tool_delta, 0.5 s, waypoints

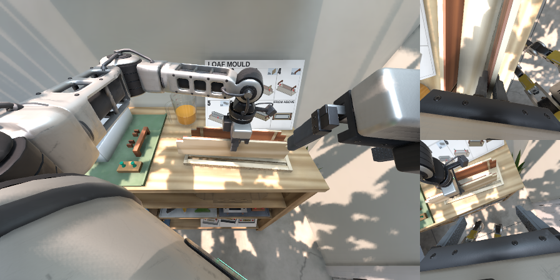R 187 160 129, 7 91 40, 99 0 -17, 110. L 79 361 299, -4 100 0, -3 -1 -100, 12. Base. Head 30 48. Camera 477, 0 74 67, 100 0 0

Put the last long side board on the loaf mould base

R500500499500500500500 L525498519501501506488 B500500500
